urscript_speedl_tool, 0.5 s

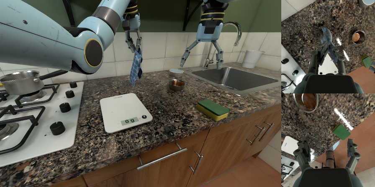R 228 119 431, 0 100 0, 91 0 -41, 104. L -26 72 586, 11 94 32, 98 -6 -17, 2. Head 24 29. Camera 289, 0 48 88, 100 0 0

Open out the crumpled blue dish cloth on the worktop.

speedl(in_tool([0.000, 0.000, 0.000, 0.00, 0.00, 0.00]), a=5) # right
rq_move(0) # right
speedl(in_tool([0.002, -0.052, 0.021, 0.03, 0.01, -0.03]), a=5) # left
rq_move(255) # left
set_head([0.00, 0.00])
